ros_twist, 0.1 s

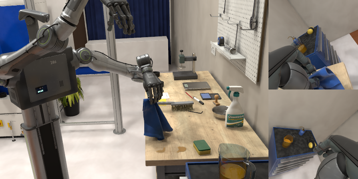R 701 95 689, 0 0 -100, 100 0 0, 114, tips 18 -13 147, 25 124 148, 5 125 149, -15 125 145, -33 123 122. L 574 383 241, 16 -7 -98, -89 42 -17, 0, tips 20 -50 146, 24 -68 149, 5 -64 148, -15 -62 145, -33 -63 130. Camera 1547 -600 836, -70 62 -35, 68 73 -6

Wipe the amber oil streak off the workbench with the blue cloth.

right_twist: {linear: {x: 0.000, y: 0.000, z: 0.000}, angular: {x: 0.00, y: 0.00, z: 0.00}}
right_gripper: {position: 0.114}
right_thumb: {thumb_x: 0.000, thumb_y: 0.000, thumb_z: 0.000}
right_index: {index_x: 0.000, index_y: 0.000, index_z: 0.000}
right_middle: {middle_x: 0.000, middle_y: 0.000, middle_z: 0.000}
right_ring: {ring_x: 0.000, ring_y: 0.000, ring_z: 0.000}
right_little: {little_x: 0.000, little_y: 0.000, little_z: 0.000}
left_twist: {linear: {x: -0.032, y: -0.216, z: 0.037}, angular: {x: 0.02, y: -0.03, z: -0.08}}
left_gripper: {position: 0.000}
left_thumb: {thumb_x: 0.000, thumb_y: 0.000, thumb_z: 0.000}
left_index: {index_x: 0.000, index_y: 0.000, index_z: 0.000}
left_middle: {middle_x: 0.000, middle_y: 0.000, middle_z: 0.000}
left_ring: {ring_x: 0.000, ring_y: 0.000, ring_z: 0.000}
left_little: {little_x: 0.000, little_y: 0.000, little_z: 0.000}
